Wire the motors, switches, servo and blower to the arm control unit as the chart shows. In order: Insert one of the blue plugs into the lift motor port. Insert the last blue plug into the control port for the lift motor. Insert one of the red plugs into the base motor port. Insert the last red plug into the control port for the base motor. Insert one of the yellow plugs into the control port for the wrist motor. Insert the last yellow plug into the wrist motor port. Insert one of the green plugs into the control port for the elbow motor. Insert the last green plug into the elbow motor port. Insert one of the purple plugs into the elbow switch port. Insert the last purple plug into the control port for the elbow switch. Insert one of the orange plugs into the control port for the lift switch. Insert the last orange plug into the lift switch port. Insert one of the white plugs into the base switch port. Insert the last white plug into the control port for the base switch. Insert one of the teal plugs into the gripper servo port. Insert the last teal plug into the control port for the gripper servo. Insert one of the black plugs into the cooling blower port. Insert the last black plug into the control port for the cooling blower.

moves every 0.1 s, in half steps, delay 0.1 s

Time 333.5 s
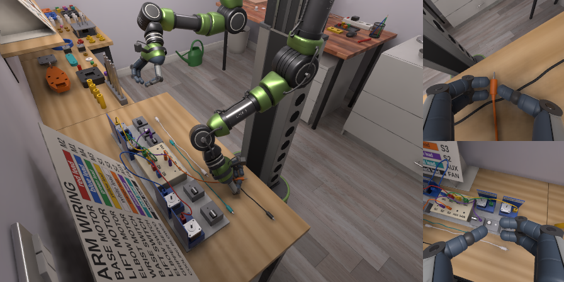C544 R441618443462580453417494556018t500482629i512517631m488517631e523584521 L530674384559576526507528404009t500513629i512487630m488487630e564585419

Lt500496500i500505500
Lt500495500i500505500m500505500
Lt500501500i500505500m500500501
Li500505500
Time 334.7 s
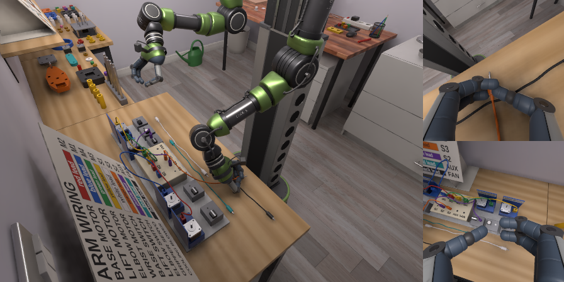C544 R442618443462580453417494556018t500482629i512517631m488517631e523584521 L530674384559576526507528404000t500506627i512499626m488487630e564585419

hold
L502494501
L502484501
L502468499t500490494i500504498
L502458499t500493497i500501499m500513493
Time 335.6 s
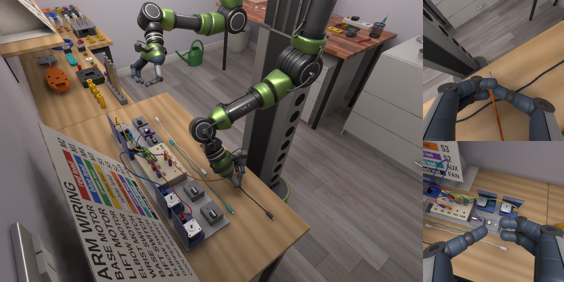C544 R442618443462580453417494556018t500482629i512517631m488517631e523584521 L531666384559576526507528404000t500507628i512497628m488488631e568586421

L501498502
hold
hold
L500494500497498503500
L498488499490494509500
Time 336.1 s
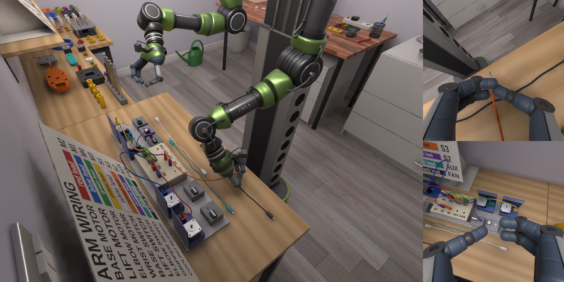C544 R442618443462580453417494556018t500482629i512517631m488517631e523584521 L530666384559577526507528404000t500507628i512497628m488488631e568586421

L493478498480486517500
L489470497472480525500
L484458496466472531500
L482448495461468537500
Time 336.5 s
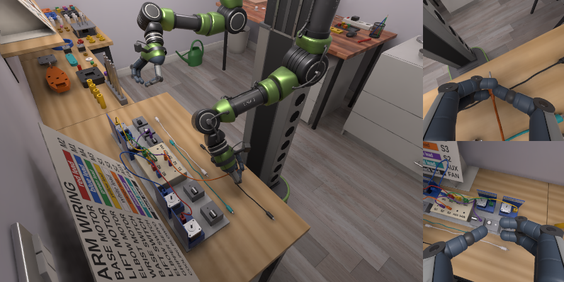C544 R442618443462580453417494556018t500482629i512517631m488517631e523584521 L527660383542589518517512402000t500507628i512497628m488488631e575586425

L479440494458466540500
L477438494457464543500t500495498i500502499m500512493
L475440493457464543500t500493497i500503498m500513492
L470444490458462542500t500492495i500504497m500514491
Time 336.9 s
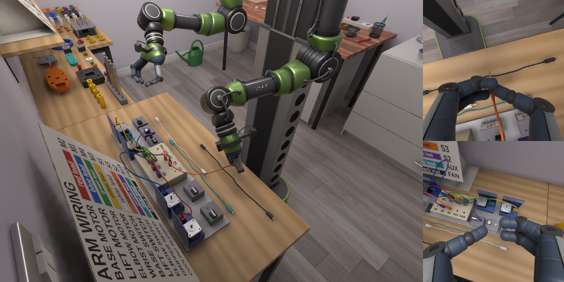C544 R442618443462580453417494556018t500482629i512517631m488517631e523584521 L523651381518598502535495406000t500507628i512498628m488488631e586585429

L458456486460462541500t500490494i500505497m500515490
L446468481460462539500
L432484477457462538500t500495498i500501500m500512492
L421494474457460538500t500497499i500499500m500511493
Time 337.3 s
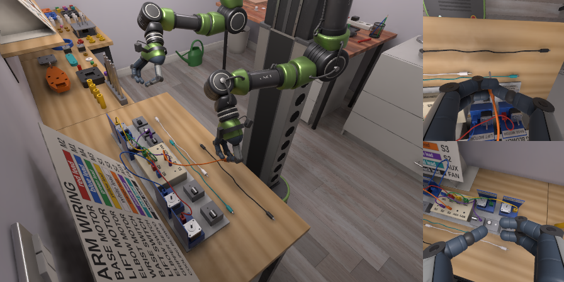C544 R442618443462580453417494556018t500482629i512517631m488517631e523584521 L512644377493596475561484422000t500507628i512499628m488488631e588585428

L416502471455462539500
L417510473455462537500
L419518475454466533500
L424526477453468531500
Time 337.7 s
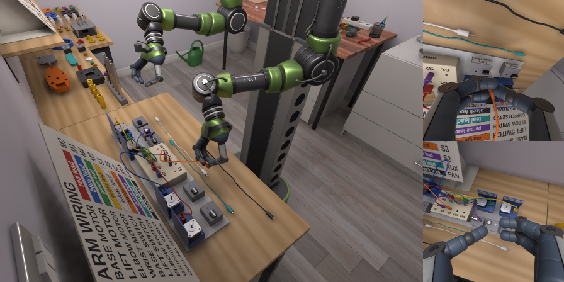C544 R442618443462580453417494556018t500482629i512517631m488517631e523584521 L498646372483585450579481441000t500507629i512497628m488488631e577586424

L437534484458476526500
L451540490464482519500
L469542495476490511500t500494497i500502499m500513492
L484540496486494509500t500493496i500504498m500514491
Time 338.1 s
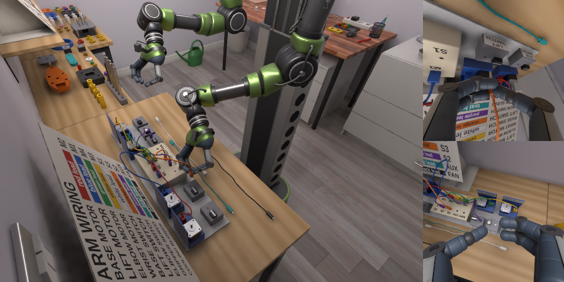C544 R441618443462580453417494556018t500482629i512517631m488517631e523584521 L488653369480567429588480457000t500507629i512498628m488488631e563585423

L496534499t500491495i500505497m500515490
L500526500t500495497i500502499m500513491
L502514501t500496499i500499500m500512492
hold
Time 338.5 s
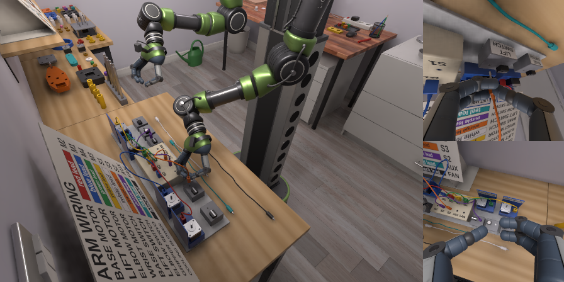C544 R442618443462580453417494556018t500482629i512517631m488517631e523584521 L487658369480566427589481458000t500507629i512498628m488488631e559585423

hold
hold
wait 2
L504500499
hold
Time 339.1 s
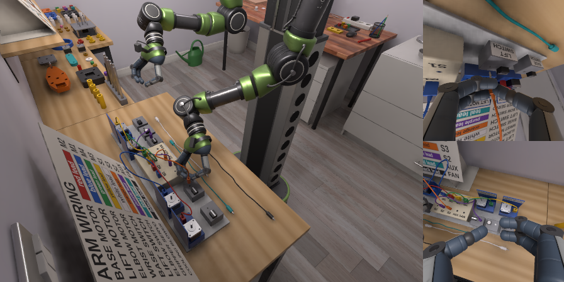C544 R442618443462580453417494556018t500482629i512517631m488517631e523584521 L487658369480566428588481458000t500507630i512497628m488488631e559585423

hold
hold
hold
L501502502498500501500
L501504502494500502500
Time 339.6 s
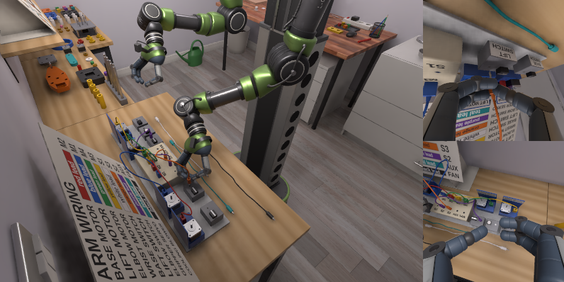C544 R442618443462580453417494556018t500482629i512517631m488517631e523584521 L487658369480566428588481458000t500507630i512497628m488488631e559585423

L501506504492500502500
L501506504
L503506503497500503500
L502506501
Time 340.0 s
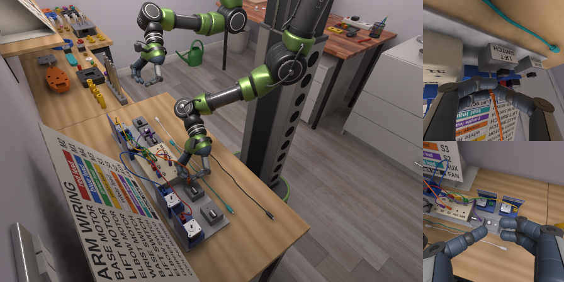C544 R441618443462580453417494556018t500482629i512517631m488517631e523584521 L487659369479563425589481458000t500507630i512497628m488488631e558584423

hold
L502504499
L502504499
L502506499
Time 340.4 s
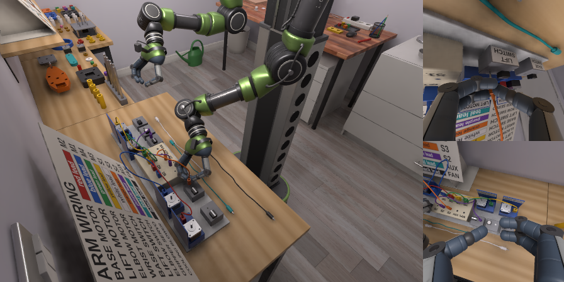C544 R442618443462580453417494556018t500482629i512517631m488517631e523584521 L487660369478563425589481458000t500507630i512497628m488488631e558584423

hold
L501504502
L501506502
Lt500495497i500502499
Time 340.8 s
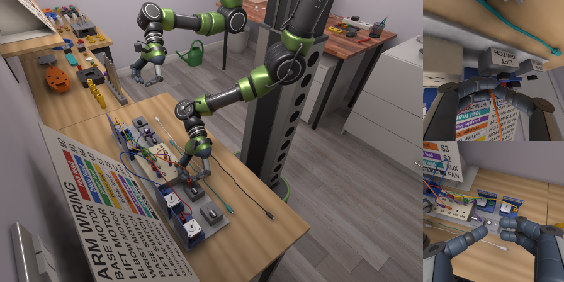C544 R442618443462580453417494556018t500482629i512517631m488517631e523584521 L487661369478563425589481458000t500507630i512497628m488488631e557584423

L502506499t500493496i500503498m500513491
L502504499t500492495i500504498m500515490
Lt500490494i500505497m500516489
Lt500489493i500506496m500517488
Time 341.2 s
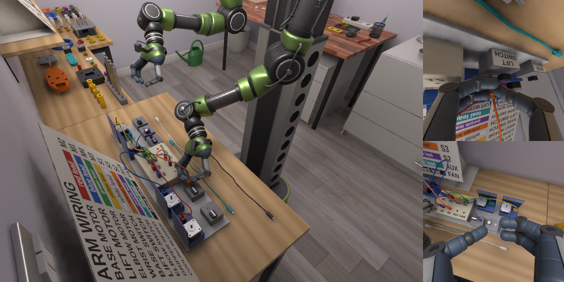C544 R442618443462580453417494556018t500482629i512517631m488517631e523584521 L487661369478563425589481458000t500507629i512499627m488488631e557584423

Lt500487492i500506496m500518487
hold
L502504501494500500500i500506496m500519487
L503504503488500502500
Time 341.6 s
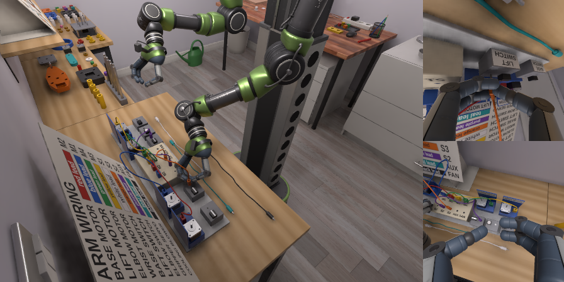C544 R442618443462580453417494556018t500482629i512517631m488517631e523584521 L487661369478562425589481459000t500507629i512500627m488488631e556584423

L503506503
L505506503500500500500
L504510501516500497500
L504512501528500496500
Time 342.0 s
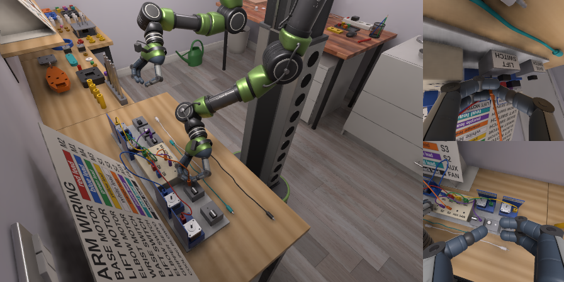C544 R442618443462580453417494556018t500482629i512517631m488517631e523584521 L487662369478561424589481459000t500507629i512500627m488488631e556584423

L505514503534500494500
L505514503534500494500
L505516503530500495500
L504516501522500495500
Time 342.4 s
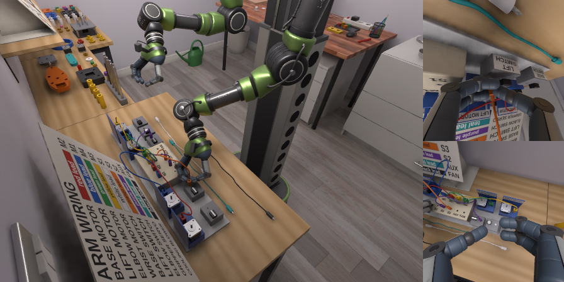C544 R442618443462580453417494556018t500482629i512517631m488517631e523584521 L488664370481576438589487456000t500507629i512500627m488488631e559585422

hold
L502510501506500498500
hold
hold
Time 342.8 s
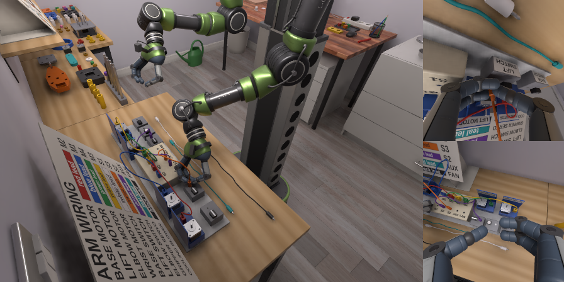C544 R442618443462580453417494556018t500482629i512517631m488517631e523584521 L488664370481578441589488456000t500507629i512500627m488488631e559585422

hold
L502504501
L502500499500500500500t500490494i500504497m500515490
Lt500497498i500501499m500506497
Lt500501500i500499500m500499500
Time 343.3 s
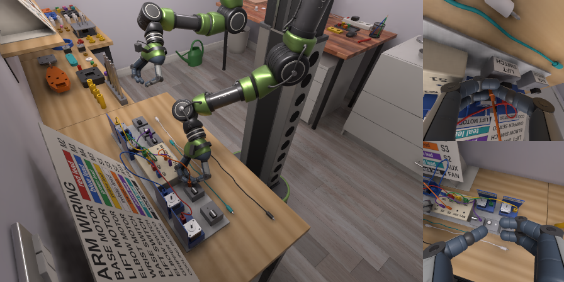C544 R441618443462580453417494556018t500482629i512517631m488517631e523584521 L488664370481578441589488456000t500507629i512500627m488487631e559585422

L500500500t500503500i500498500m500498500
Lt500504500i500497500m500496500
Lt500505500i500496500m500496500
Lt500510501i500486502m500493500
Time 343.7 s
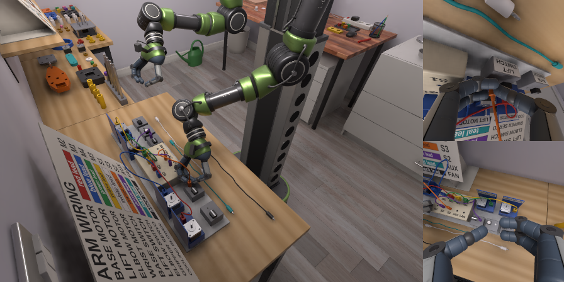C544 R442618443462580453417494556018t500482629i512517631m488517631e523584521 L488664370481578441589487456001t500510628i512499627m488485631e559585422

Lt500509501i500482503m500497500
Lt500506501i500480504m500500499
L501500504t500501500i500480504
Li500482505m500502500
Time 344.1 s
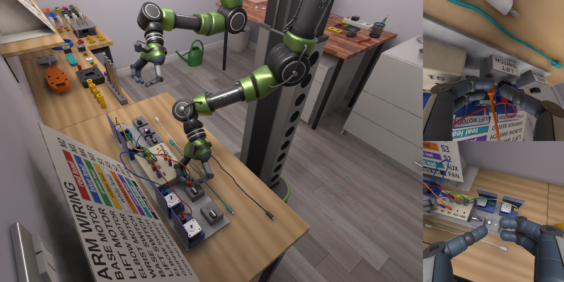C544 R442618443462580453417494556018t500482629i512517631m488517631e523584521 L488664369481578441589488456016t500519630i512489627m488481631e560585422

L499494509i500483504
L497486511i500484505
L500468519i500485505
L502452527499502496500
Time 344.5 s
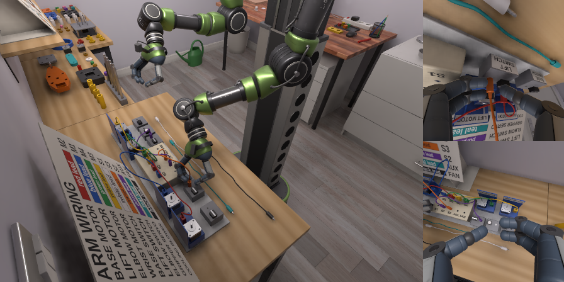C544 R442618443462580453417494556018t500482629i512517631m488517631e523584521 L488661370481579441589489455022t500518629i512476631m488483631e561585422

L510440533504508493500i500498502
L517440535511516488500i500509499
L523454533520528483500i500512498
L522472531527538477500
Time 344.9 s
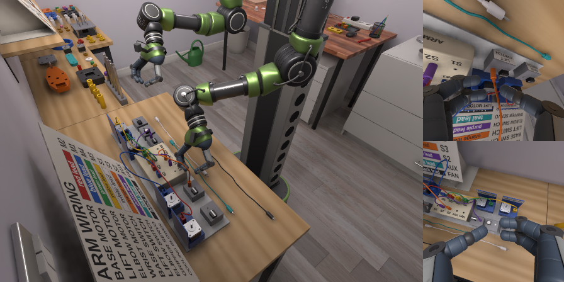C544 R441618444462580453417494556018t500482629i512517631m488517631e523584521 L490651376481583448583486447021t500518629i512478632m488483631e569586423

L523486528530548470500i500505498
L523496528531554465500
L523500528529558464500
L523502527526560463500
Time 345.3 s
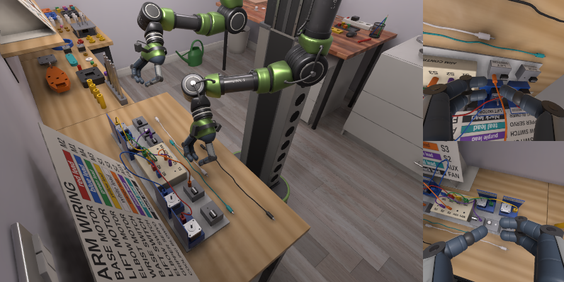C544 R442618443462580453417494556018t500482629i512517631m488517631e523584521 L494650381485593468563484424018t500518629i512483631m488483631e576586424

L521502527522562464500
L523504527520564463500
L523504527516564464500
L520504525514564464500
